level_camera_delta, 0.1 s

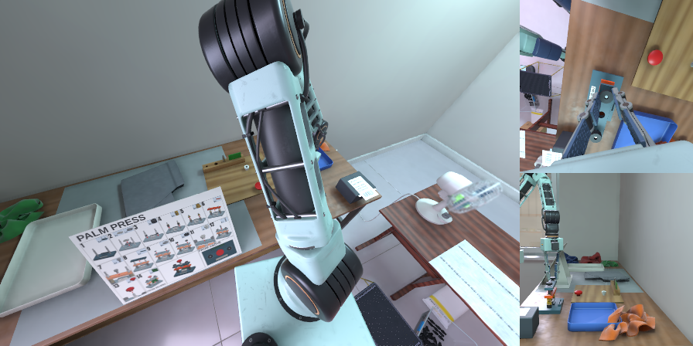R 150 590 423, -1 100 0, -79 -1 61, 28. Base. Camera 736, 0 78 63, 100 0 0

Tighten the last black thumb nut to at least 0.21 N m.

R500500500500500500515 B500500500
